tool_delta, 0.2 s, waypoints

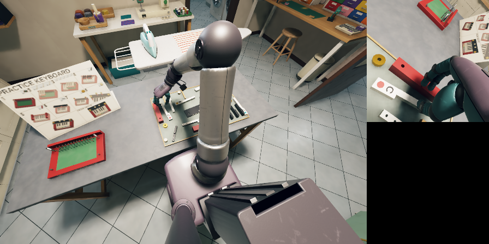R -121 585 463, -4 100 -2, -88 -4 -46, 24, tips 15 27 124, 23 67 126, 6 66 125, -10 40 66, -22 39 60. Base. Head -20 60. Camera 667, 0 87 50, 100 0 0

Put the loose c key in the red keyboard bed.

R518497525500500500497t500502500i500497499m500499500r500500499l500500500 B500499500
